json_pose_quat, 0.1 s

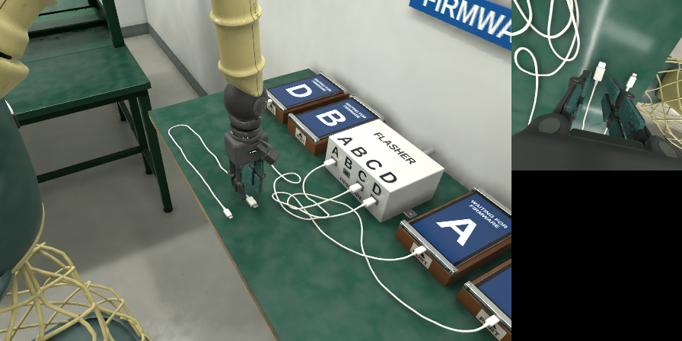R 566 -162 866, -1 0 -100, -99 15 1, 30. Base. Camera 158 -675 1503, 48 57 -67, 76 -65 0
{"arm": {"position": [0.566, -0.162, 0.866], "rotation": [0.002, 0.650, -0.760, -0.002], "gripper": 0.030}, "base": [0.000, 0.000, 0.000]}

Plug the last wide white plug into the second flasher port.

{"arm": {"position": [0.566, -0.163, 0.861], "rotation": [0.001, 0.651, -0.759, -0.002]}}
